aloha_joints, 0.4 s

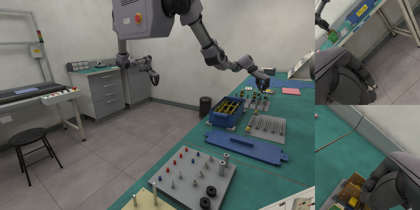R joints 33 13 44 -30 -71 87, 565 -511 97, 1 -6 -100, 9 -99 6, 0, tips 15 41 124, 21 51 126, 5 51 124, -11 40 59, -27 37 55. L joints 8 26 86 68 -96 -95, 408 324 72, 5 -9 -99, 10 99 -9, 8, tips 15 -35 124, 21 -58 125, 5 -58 125, -11 -40 66, -27 -38 59. Torso joints 584. Base. Camera -670 -659 427, 69 62 -36, 65 -76 -6
[0.141, 0.455, 1.493, 1.190, -1.671, -1.659, 0.08, 0.015, -0.035, 0.124, 0.021, -0.058, 0.125, 0.005, -0.058, 0.125, -0.011, -0.040, 0.066, -0.027, -0.038, 0.059, 0.570, 0.219, 0.773, -0.532, -1.241, 1.519, 0.00, 0.015, 0.041, 0.124, 0.021, 0.051, 0.126, 0.005, 0.051, 0.124, -0.011, 0.040, 0.059, -0.027, 0.037, 0.055, 0.584, 0.000, 0.000, 0.000]

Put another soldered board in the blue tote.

[0.141, 0.454, 1.493, 1.190, -1.671, -1.659, 0.08, 0.015, -0.036, 0.124, 0.021, -0.059, 0.125, 0.005, -0.058, 0.125, -0.011, -0.040, 0.066, -0.028, -0.038, 0.059, 0.552, 0.231, 0.914, -0.499, -1.348, 1.449, 0.00, 0.020, 0.074, 0.105, 0.019, 0.031, 0.117, 0.005, 0.036, 0.115, -0.011, 0.041, 0.057, -0.027, 0.039, 0.051, 0.584, 0.000, 0.000, 0.000]
